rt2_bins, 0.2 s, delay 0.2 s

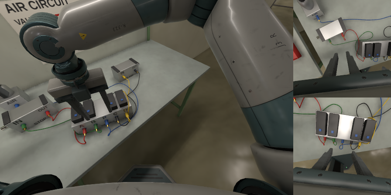R 341 185 971, 0 0 -100, 43 -90 0, 70. L 343 480 1058, 0 0 -100, 50 -86 0, 30. Base. Camera 130 5 1319, 63 1 -77, 2 -100 0

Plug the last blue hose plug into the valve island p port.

0 127 128 132 128 128 128 117 128 128 128 128 128 128 196 128 128 128
